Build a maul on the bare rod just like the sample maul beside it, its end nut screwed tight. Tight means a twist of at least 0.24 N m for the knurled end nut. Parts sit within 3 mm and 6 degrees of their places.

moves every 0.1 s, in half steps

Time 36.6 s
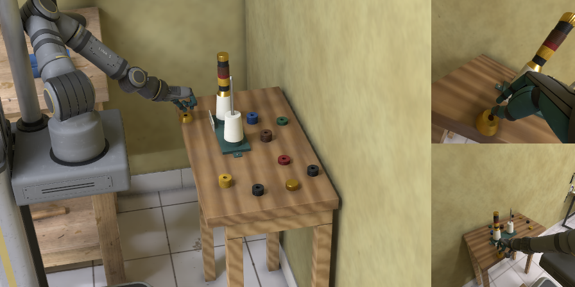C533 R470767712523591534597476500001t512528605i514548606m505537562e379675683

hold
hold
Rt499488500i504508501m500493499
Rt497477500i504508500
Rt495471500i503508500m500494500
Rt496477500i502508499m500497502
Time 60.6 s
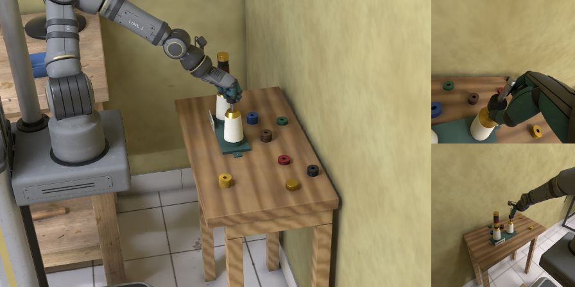C533 R501739673521593531583500444014t512521604i513557605m505538553e400656673

R500542498
R500518498
R500506498
hold
hold
Rt501507498i501493498
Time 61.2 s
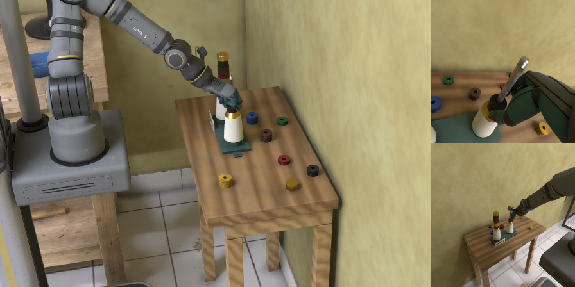C533 R501744673521593531583500444014t513521604i513557605m505538553e404656673

Rt500500499i500499500
Rt500499500i500501500
Rt500499500i500502500
Rt500498500i500502500
Rt500498500i500503500
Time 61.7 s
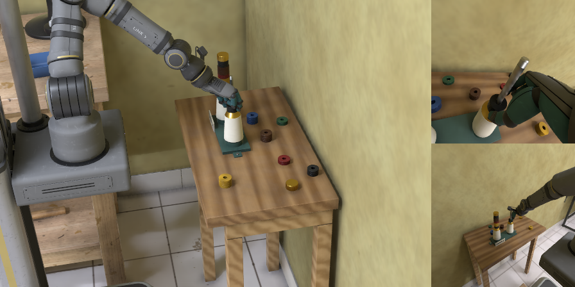C533 R501744673521593531583500444018t513518604i513560605m505538553e404656673

Rt500492500i500508500m500499504
Rt500493500i500507500m500499506
Rt500495500m500499507
Rm500500505
Rm500500504
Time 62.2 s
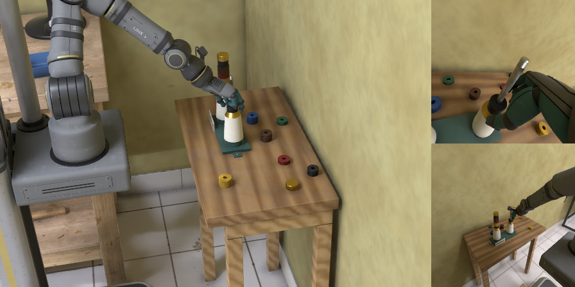C533 R501744673521593531583500444028t513511604i513567605m505536560e404656673

hold
hold
hold
R499490486500496500500
R498482470500490500500
R503476448500484502500
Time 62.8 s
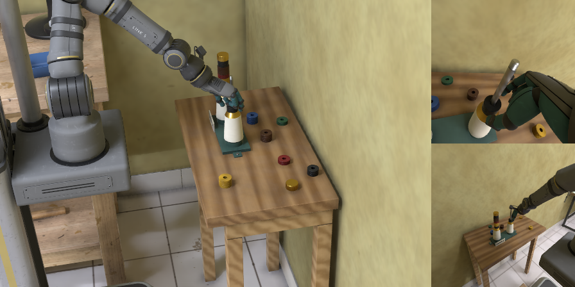C533 R501742670520593532585500447028t513511604i513567605m505536562e405653669

R512478435500480502500
R517484439500482500500
R519490451500486500500
R518494463500488500500
R518498465500490500500
